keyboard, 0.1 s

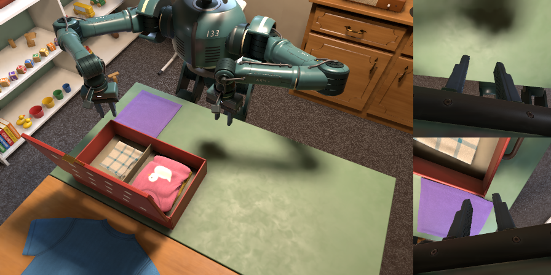R -353 815 737, 0 100 1, -99 0 -11, 32. L 48 819 710, 0 100 -1, -84 1 55, 39. Base. Camera 946, -1 79 61, 100 1 0

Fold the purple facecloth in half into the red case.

R> d2 f1 w2 q8 L> a9 f1 w4
